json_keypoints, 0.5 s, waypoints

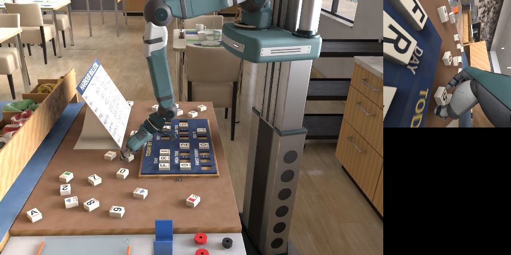R 528 -5 819, 37 -45 -81, 78 63 0, 30, tips 15 15 125, 15 78 125, 7 43 73. Base. Camera 635 1239 1540, -25 -86 -44, -96 27 2
{"arm": {"points": [484.5, 49.0, 917.0, 508.7, -21.2, 819.4, 547.9, 10.6, 819.3], "thumb": [15.3, 15.2, 124.5], "index": [15.1, 78.0, 125.2], "middle": [6.6, 43.3, 72.6]}, "base": [0.0, 0.0, 0.000]}

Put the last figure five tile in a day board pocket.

{"arm": {"points": [485.6, 48.3, 935.9, 508.4, -20.7, 837.1, 548.6, 10.7, 837.6], "thumb": [15.4, 14.3, 124.5], "index": [15.1, 78.4, 125.2], "middle": [6.6, 43.3, 74.6]}}
